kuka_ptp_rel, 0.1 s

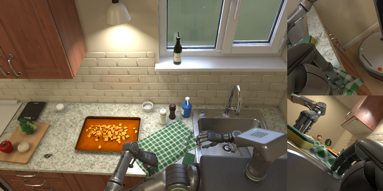R joints 26 -5 65 78 -80 -89, 589 79 906, 1 69 -72, 0 72 69, 45, tips 18 25 148, 25 87 149, 4 88 150, -15 87 145, -33 90 130. L joints -6 50 113 86 -88 -73, 362 419 929, 0 0 -100, 2 100 0, 0, tips 17 -45 149, 26 -60 149, 5 -57 149, -15 -58 145, -33 -60 130. Torso joints 875. Camera -384 311 2292, 73 11 -68, 9 -99 -7

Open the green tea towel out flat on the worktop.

R: PTP_REL {A1 0.01, A2 0.33, A3 -0.87, A4 1.41, A5 -0.06, A6 -1.01}
R: GRIP(42.9)
R: SET_middle({middle_x 0.9, middle_y -1.0, middle_z -0.7})
